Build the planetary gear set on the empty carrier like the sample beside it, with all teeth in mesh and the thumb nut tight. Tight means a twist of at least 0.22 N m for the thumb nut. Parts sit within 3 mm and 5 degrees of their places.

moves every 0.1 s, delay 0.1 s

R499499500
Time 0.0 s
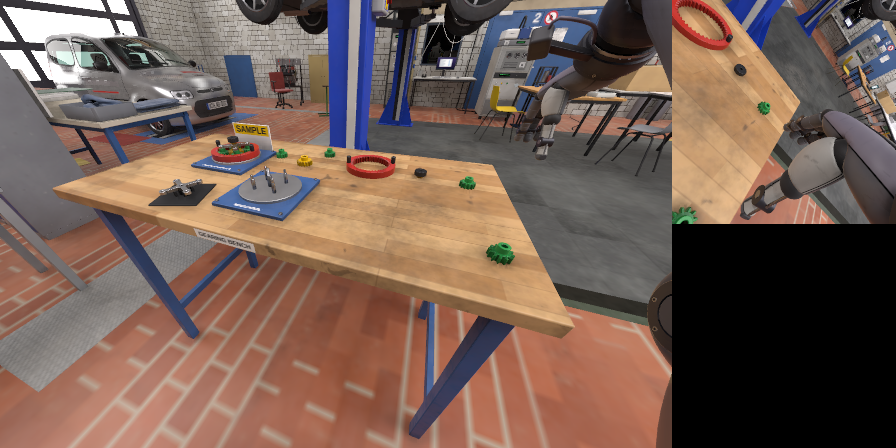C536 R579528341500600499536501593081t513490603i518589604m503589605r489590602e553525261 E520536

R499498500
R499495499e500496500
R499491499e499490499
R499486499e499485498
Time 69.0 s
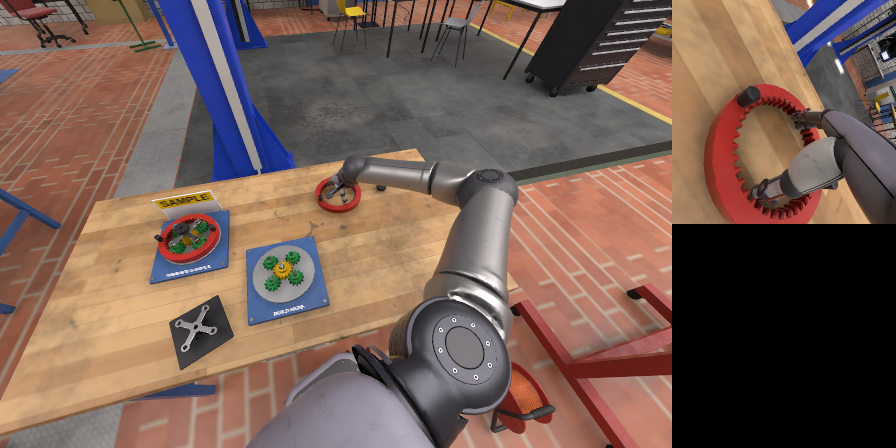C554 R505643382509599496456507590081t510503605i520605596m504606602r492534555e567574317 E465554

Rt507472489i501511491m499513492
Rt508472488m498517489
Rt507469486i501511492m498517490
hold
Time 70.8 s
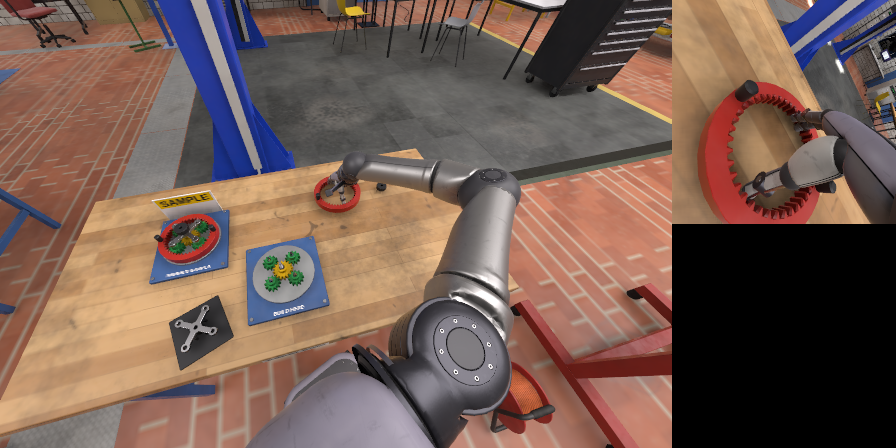C554 R505640381510599496456508590081t518500606i520604596m504604603r492534555e567573317 E465554

hold
hold
hold
hold
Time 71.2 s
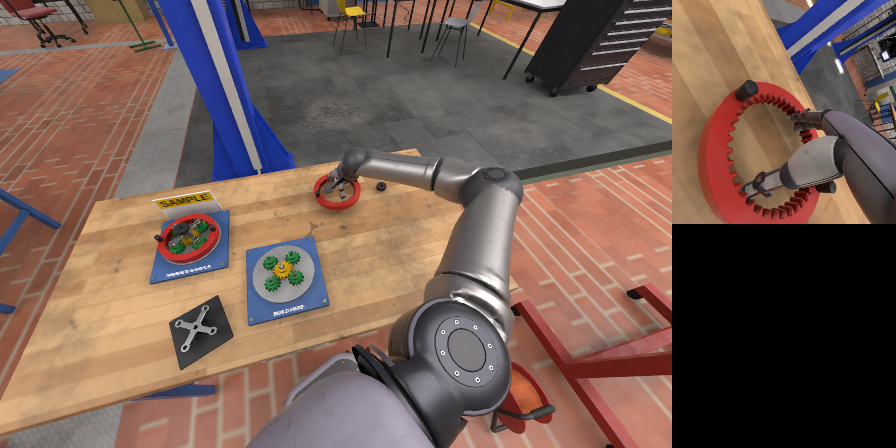C554 R505638381510599496456508590081t518500606i520604596m504604603r492534555e568572317 E465554

R498485497500493500500
R496473492500484500500
R489462480500469500500
R482459465500456500500
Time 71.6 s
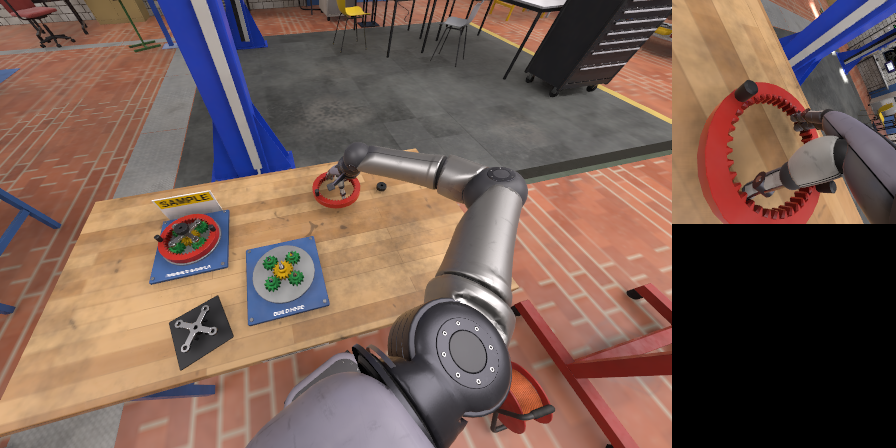C554 R504633380510599497447508584081t518500606i520604596m504604603r492534555e569571316 E465554

R476464455500446501500
R473473451500441501500
R471483451500439501500
R471490451500438501500e491503508
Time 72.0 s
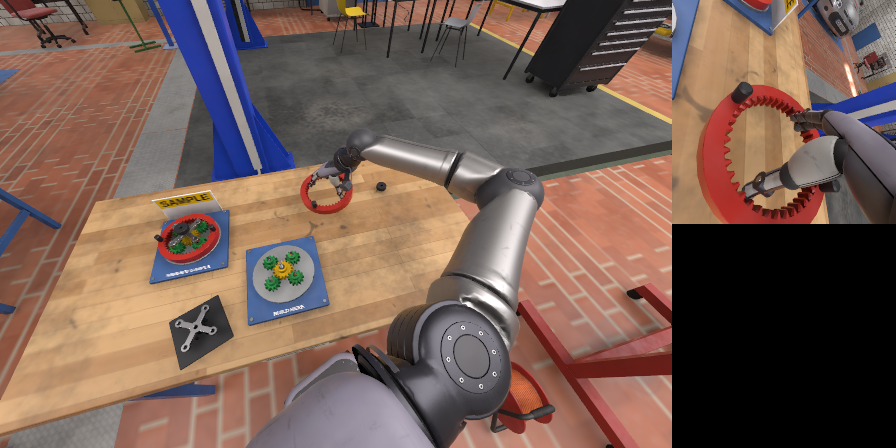C554 R497623367510599503409508540081t518500606i520604596m503604603r492534555e572570314 E465554

R471495452500437501500
R472498452500437500500
R473499452500437500500
R472498451499438500500
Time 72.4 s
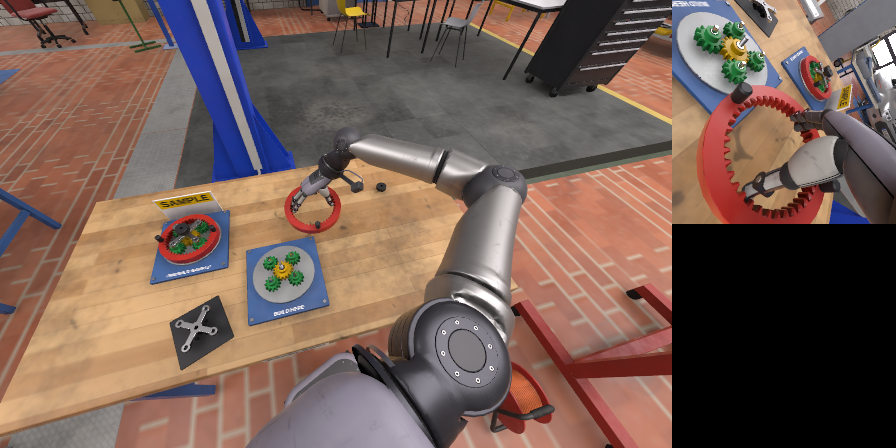C554 R488622353506599509405508470081t518500606i520604596m503604603r492534555e568571317 E465554

R472498451499438500500e463502518
R472498450499438500500
R471500447499438500500
R470501445499439500500t499474490i500507495m500509494
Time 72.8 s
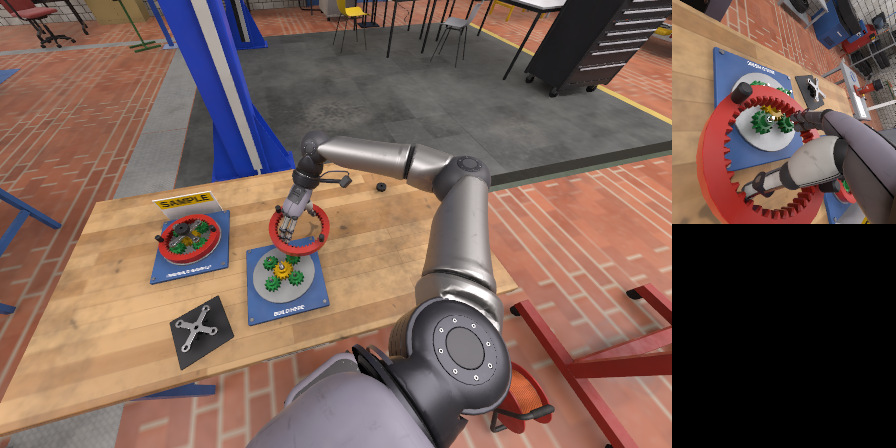C554 R478622337498599511448508415081t518499606i520604596m503604603r492534555e556571323 E465554

R469505442499444500500t498475491i500511492m500512492
R470509444499451500500t498477491i500513489e449506509
R478517459500466500500t498477491m500515491
R487521477500481500500t499475490i499512490m500517490
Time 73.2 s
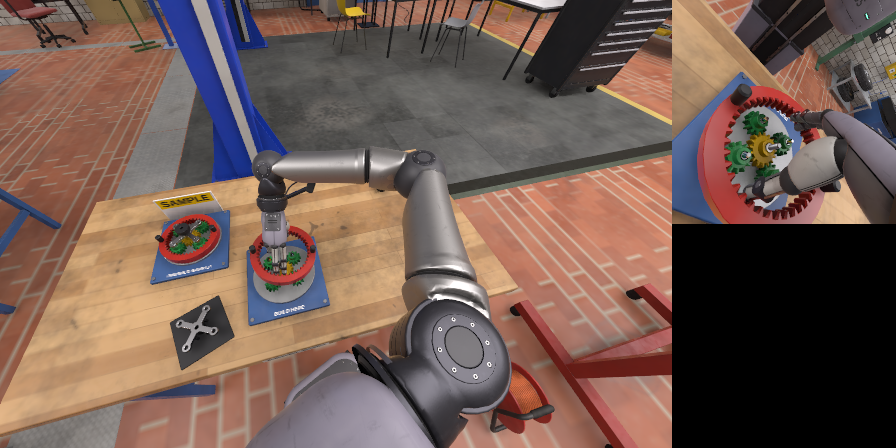C554 R467625319493599507508508401081t516500606i520605596m504605602r492534555e539571327 E465554

R495517491t498472489i499510492m499516490
hold
R500502498
hold
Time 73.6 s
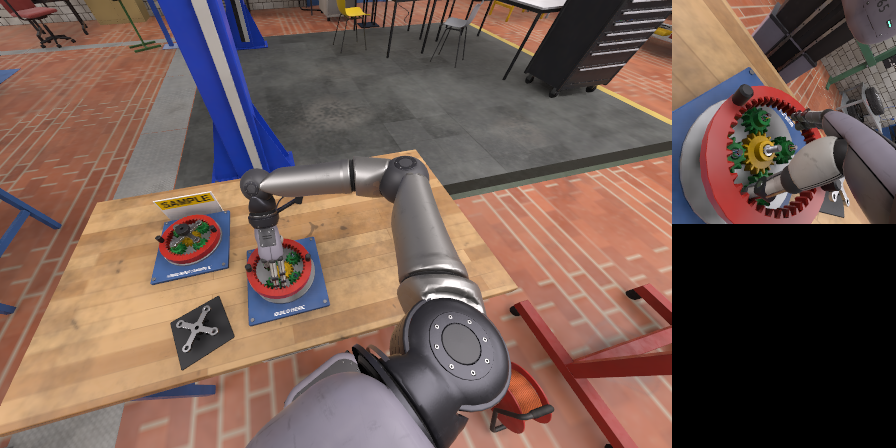C554 R465631316492599506519508402081t515501606i520606595m503606602r492534555e533574328 E465554

hold
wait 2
R499500500501501494500
R500504502502501489500
R499510502502501489500
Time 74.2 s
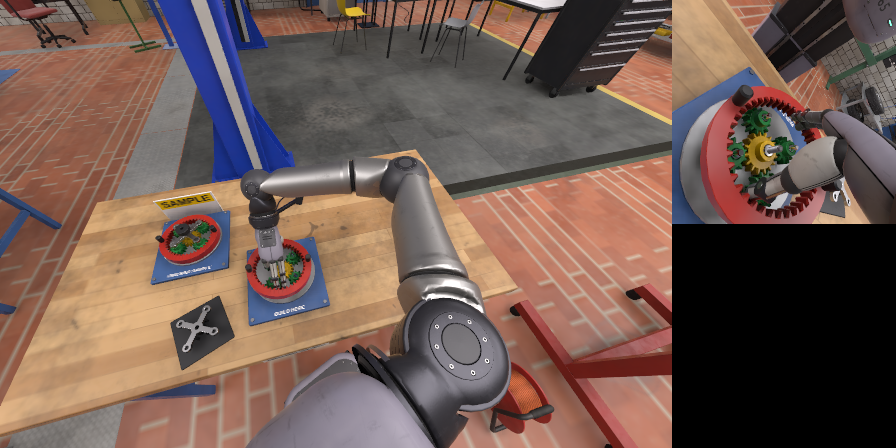C554 R465631316493600507519508402081t514501606i520606595m503606602r492534555e532574328 E465554

R499514501
R500517500
R501516499
R501511498
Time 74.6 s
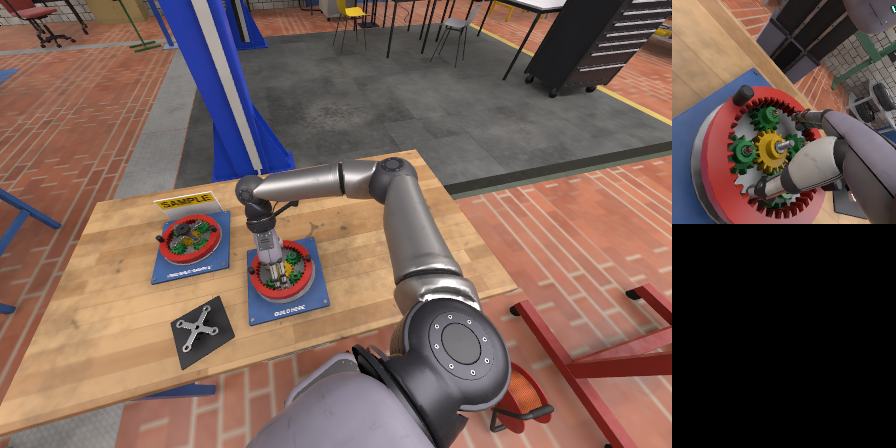C554 R466636317503600508519508402081t514501606i519606595m503606602r492534555e528575328 E465554

hold
Rt499470487i502505496m501506497
Ri503507494m502509495
Rt500470487i504510492m503512493
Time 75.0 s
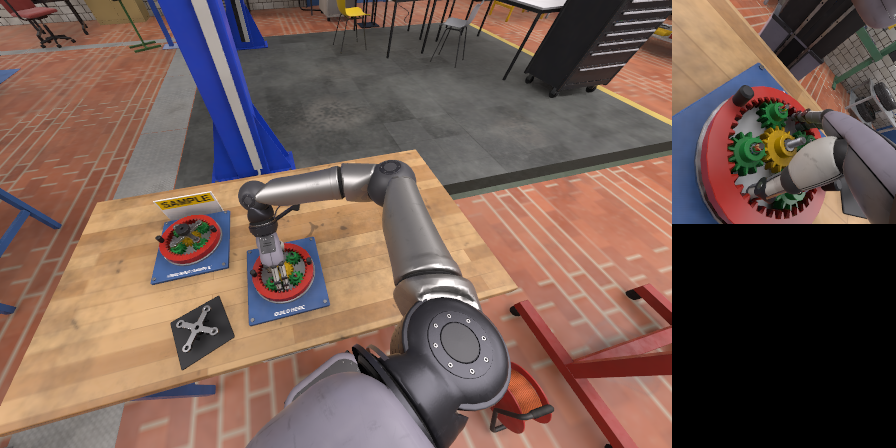C554 R466639317503600508519507402081t514501606i519605596m503606602r492534555e528577328 E465554

R499500500t500471486i504513489m503517490
Rt499471486i503514489
Ri501514488m500517489
Rt499475491i498504497m497505497
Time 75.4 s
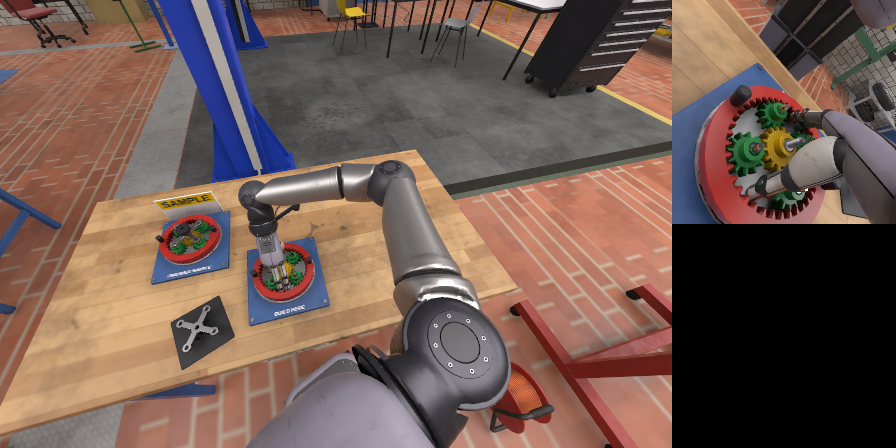C554 R466639317503600507518507402081t514500606i522605596m505606602r492534555e527577328 E465554

Rt499475490i496506495m496507494
Rt499478492i495505496m496506495
R499498498t499503499i499472510m502476503
R499498497t499507499m503474503
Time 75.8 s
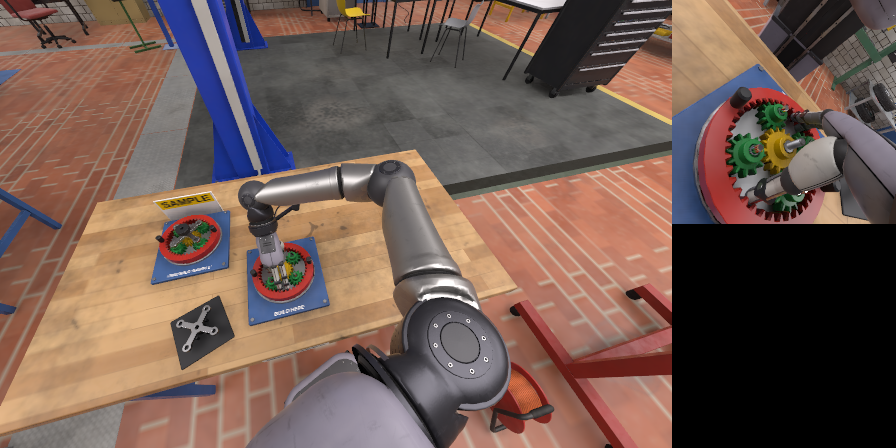C554 R466639317503600508519507402081t513498606i520605596m503604602r492534555e527577328 E465554

R499494496i501473508
R500491495t500505501i500493502m500495501
R500483495t500503501i501487500m499485501
R499476496500502500500t500501499i501494500m499488500e504493501
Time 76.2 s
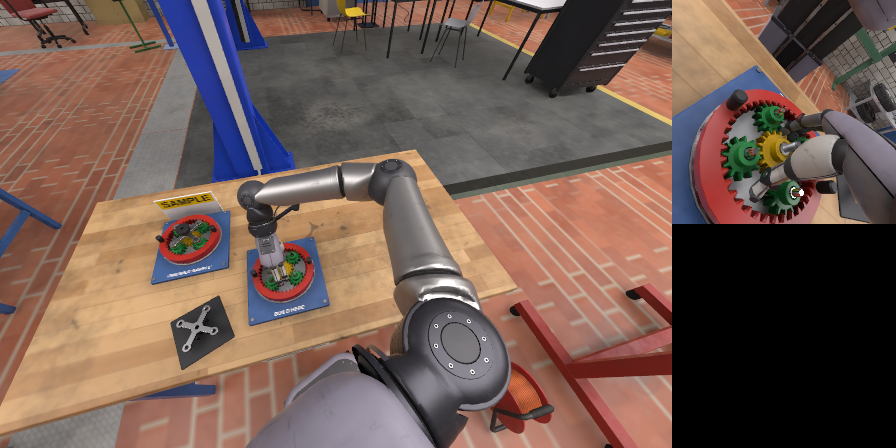C554 R466638316503600508519508402064t513504606i519578605m506582605r492534555e528576328 E465554

R493466492500507500500i500496499e503490501
R484457485499514500500i500503499m500499499
R469456473499524501500i500503500m500503500
R453464461498533501500m500504500
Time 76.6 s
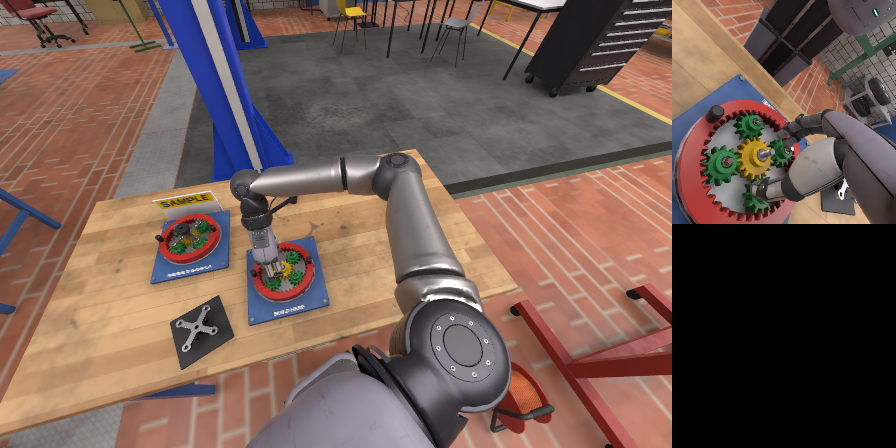C554 R464627314503600508512508401054t513505605i520573605m505570605r492534555e529572328 E465554

R442475452498540502500e477488497
R436485447497545502500e473491496
R435495445497547503500e471491495
R435503444498547504500e465486492
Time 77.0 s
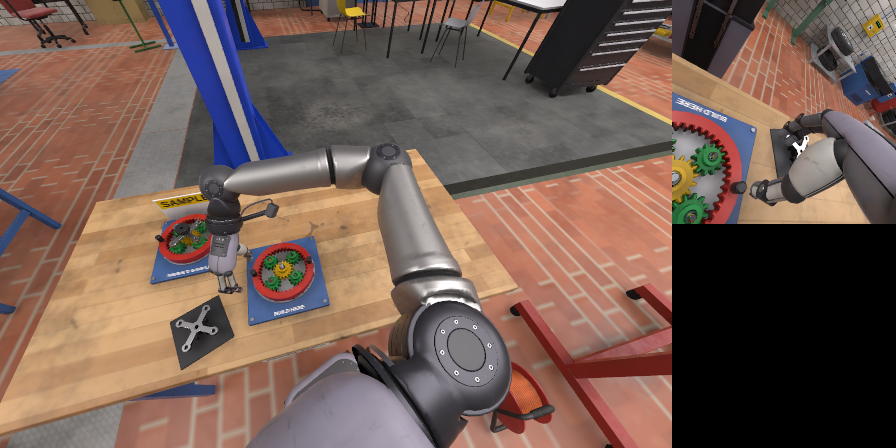C554 R447617300505600505471506405057t513505605i520574605m505574605r492534555e522567327 E465554

R439516448498544504500e461485489
R445529454499539504500e457487485
R459537466499530504500
R475539478499521503500
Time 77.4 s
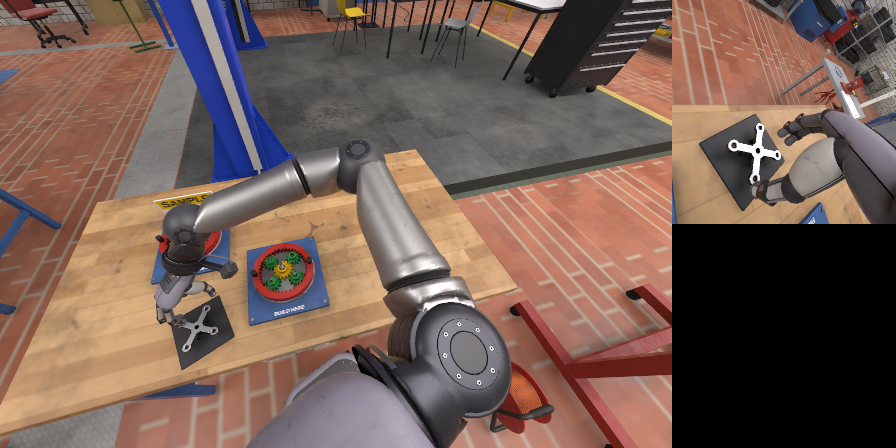C554 R427622283504600502428504431057t513505605i520574605m505574605r492534555e509563324 E465554

R488530488499512502500
hold
R499507498500502501500
hold
